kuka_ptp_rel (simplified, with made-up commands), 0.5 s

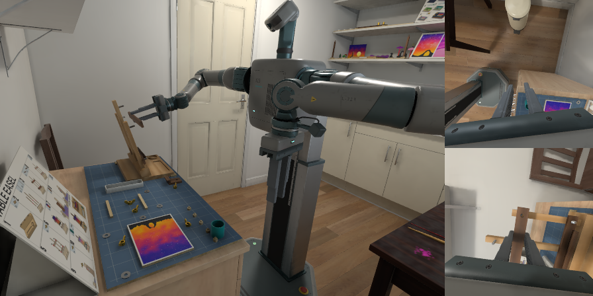R joints 94 94 -120 137 -15 -44 9, 561 -459 1075, 96 1 -28, -28 0 -96, 29. L joints 83 78 -83 137 89 -91 -16, 394 378 1016, 0 -1 -100, 97 26 0, 30. Torso joints 762. Base. Camera 827 788 1324, -51 -80 -31, -85 52 5

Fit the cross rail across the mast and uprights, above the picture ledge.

R: PTP_REL {A1 -0.18, A2 -1.58, A3 0.02, A4 -1.05, A5 -0.16, A6 -0.48, A7 0.84}
R: GRIP(0.2)
